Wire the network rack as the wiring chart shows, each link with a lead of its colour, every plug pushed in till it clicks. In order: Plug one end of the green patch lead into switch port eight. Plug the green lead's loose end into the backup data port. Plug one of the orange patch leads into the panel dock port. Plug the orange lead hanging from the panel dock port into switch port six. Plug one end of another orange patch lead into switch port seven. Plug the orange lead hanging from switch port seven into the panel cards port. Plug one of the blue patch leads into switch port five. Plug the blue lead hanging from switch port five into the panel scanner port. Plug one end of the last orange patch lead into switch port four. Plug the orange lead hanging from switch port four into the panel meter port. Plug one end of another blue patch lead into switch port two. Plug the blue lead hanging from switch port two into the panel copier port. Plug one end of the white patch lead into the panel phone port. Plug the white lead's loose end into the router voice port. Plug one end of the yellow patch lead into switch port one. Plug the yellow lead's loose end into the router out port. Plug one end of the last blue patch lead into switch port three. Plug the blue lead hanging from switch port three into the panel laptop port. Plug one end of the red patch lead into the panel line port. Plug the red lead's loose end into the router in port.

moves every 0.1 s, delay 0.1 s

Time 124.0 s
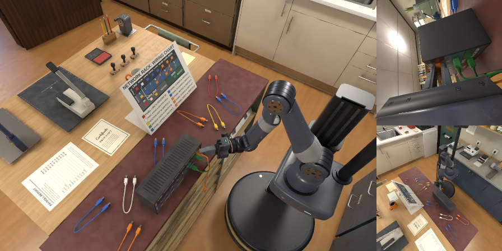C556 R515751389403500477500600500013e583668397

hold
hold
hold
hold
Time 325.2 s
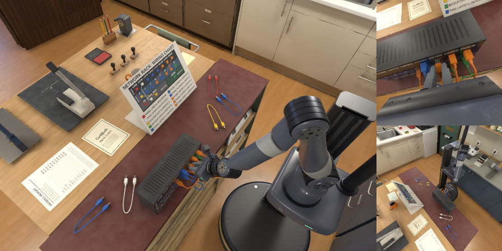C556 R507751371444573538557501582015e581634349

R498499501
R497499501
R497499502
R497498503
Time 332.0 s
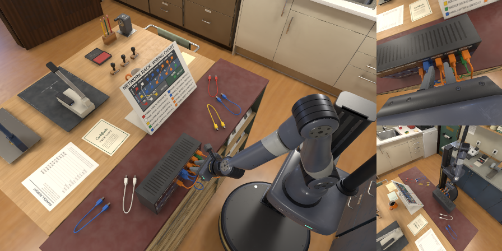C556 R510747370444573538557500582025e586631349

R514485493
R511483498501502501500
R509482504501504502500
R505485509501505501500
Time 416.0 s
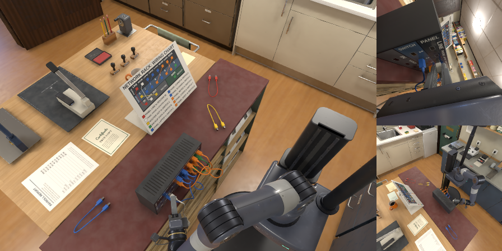C556 R488752338486501599500400501013e524673294

hold
hold
hold
hold
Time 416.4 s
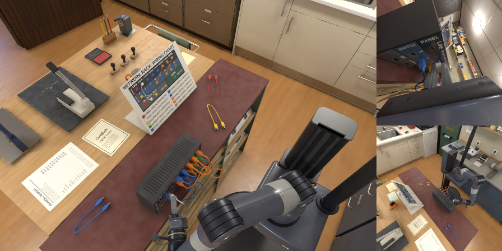C556 R488752338486501599500400501013e524673294

hold
hold
hold
hold
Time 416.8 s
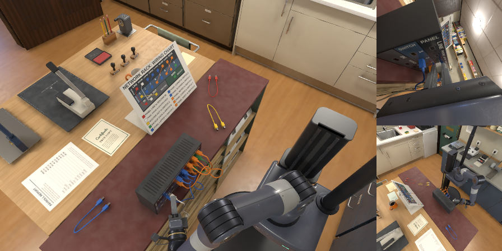C556 R488752338486501599500400501013e524673294

hold
hold
hold
R500499501
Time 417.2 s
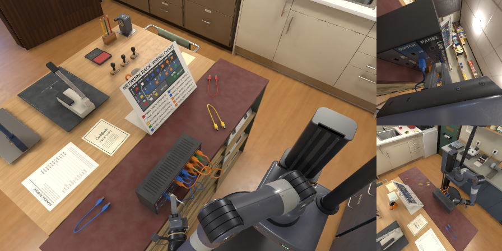C556 R488752338486501599500400501013e524673294

R499499502
R498500503
R498500503
R498499503
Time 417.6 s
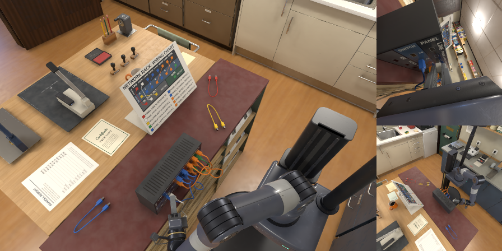C556 R488752338486501599500400501013e524673295

R498499502
R499499502
R499499502
R499499502
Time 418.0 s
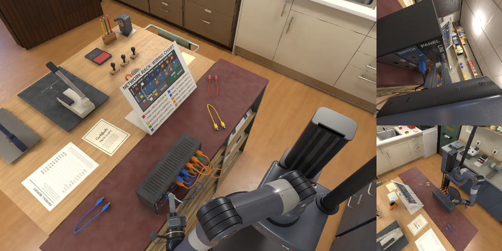C556 R487752339486501599500400501013e524673295

R499500502
R499500502
R499500501
R499499501
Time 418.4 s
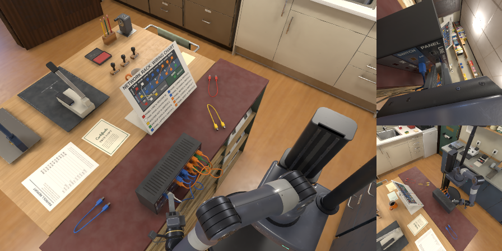C556 R486751340486501599500400501013e523673296

R498499502
hold
R498500501
R497500502501499500500
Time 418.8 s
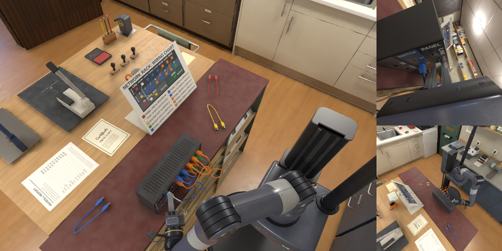C556 R485752340487501599500400501013e523673296

R496500502
R496499501
R497499501
R496499502
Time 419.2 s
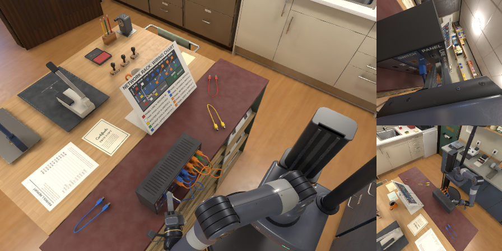C556 R485752341487500599500400500013e522674297

hold
R496500502
R496500503
R495500503
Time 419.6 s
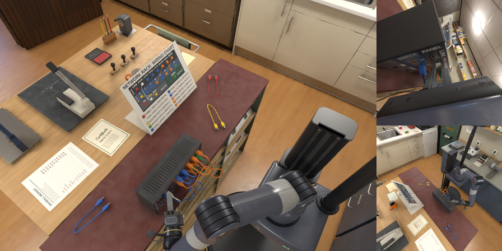C556 R484752341487500599500400500013e522674297

R495499504
R494499504
hold
R496499503
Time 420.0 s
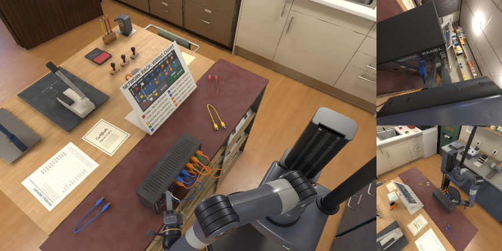C556 R483752341487500599500400500013e522674297

hold
hold
R497499502
R499499501
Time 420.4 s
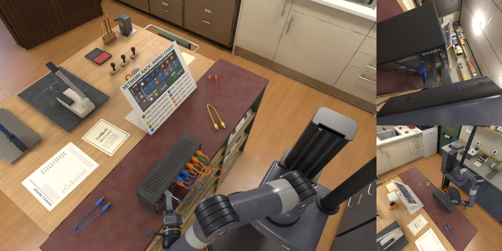C556 R483752341487500599500400500013e522674297

R500499500
R501499500
hold
R501499500
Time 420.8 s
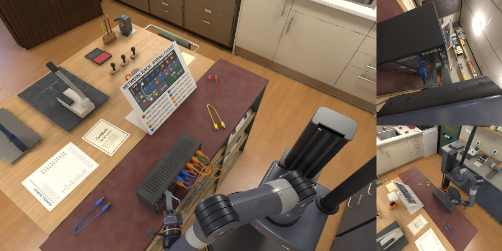C556 R483752342486500599500400500013e522674297

hold
hold
hold
hold
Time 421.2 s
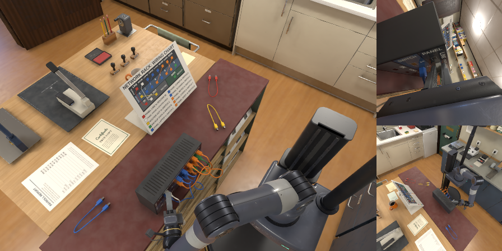C556 R483752342486500599500400500013e522674297

hold
hold
hold
hold
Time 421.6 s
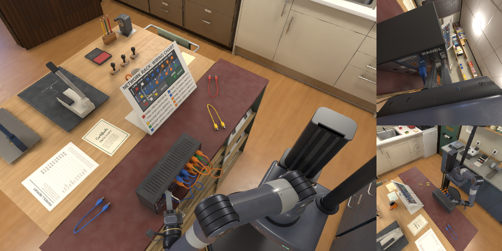C556 R483752342486500599500400500013e522674297

hold
hold
hold
hold
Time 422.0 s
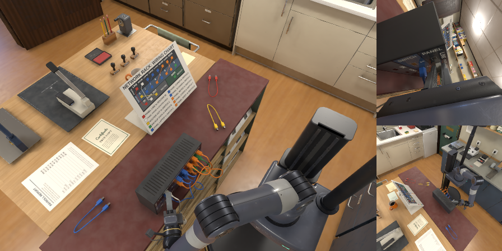C556 R483752342486500599500400500013e522674297

hold
hold
hold
hold
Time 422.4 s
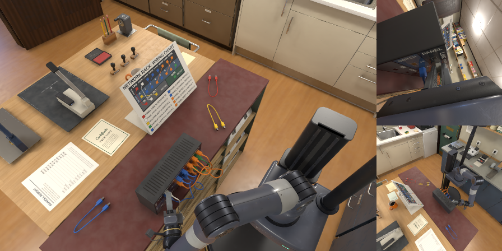C556 R483752342486500599500400500013e522674297

hold
hold
hold
hold
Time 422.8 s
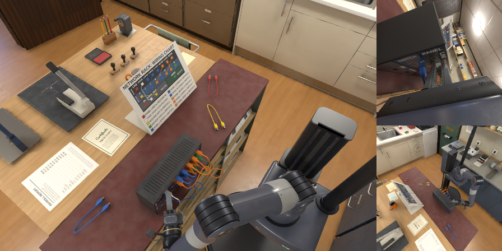C556 R483752342486500599500400500013e522674297

R501499499500500500515
R501499499500500500514
hold
hold
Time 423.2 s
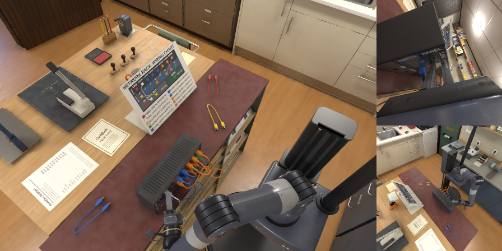C556 R483751341486500599500400500023e522674297

R501500501
hold
hold
hold
R501499499
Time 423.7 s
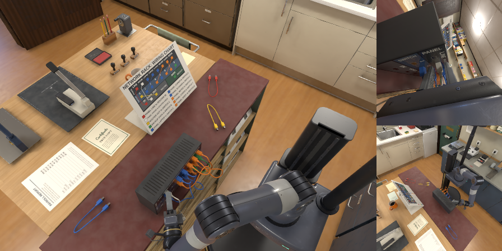C556 R484752341486500599500400500027e522674297

R502499497
R502499495
R502500492
R504500489
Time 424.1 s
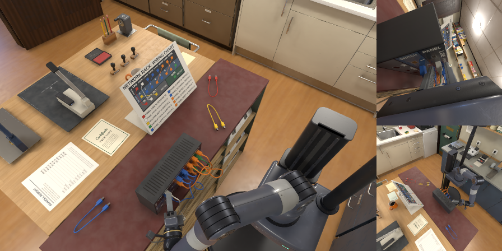C556 R484751339486500599500400500027e523674296

R506499487
R509499485
R511500484500499499500
R513501484501497496500
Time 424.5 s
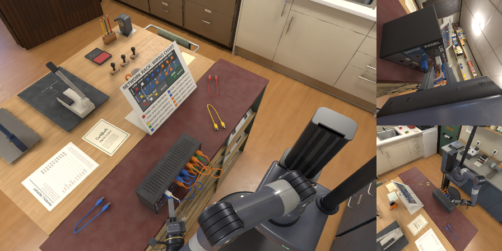C556 R487752333486500599500400500027e525674292

R513501486501495493504
R513502490501493491500
R513503492502491489500
R513503492503490489500
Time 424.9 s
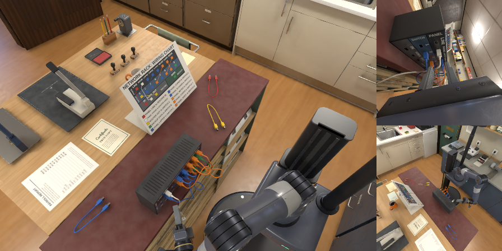C556 R492752328477501597488401498031e529673287

R513504491503490488500
R513504491502490488500
R513503491502490488500
R514503492503490488500
